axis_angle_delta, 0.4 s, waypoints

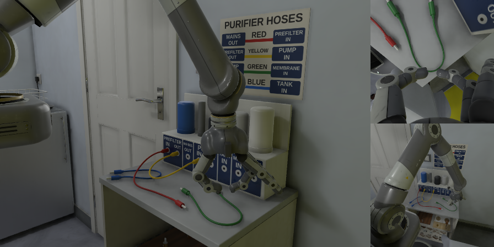R 524 -236 75, 11 3 -99, 82 -57 7, 18, tips 0 -21 158, 30 122 160, 0 20 160, -30 123 158. Camera 40 -728 394, 57 79 -21, 81 -59 0

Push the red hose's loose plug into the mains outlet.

position: -3.6 7.8 1.0; rotation: -0.64 0.26 0.72 28.1; gripper: 1.9; thumb: 0.0 0.0 0.0; index: 0.0 0.2 -0.2; middle: 0.0 0.0 0.0; ring: 0.0 0.1 -0.1
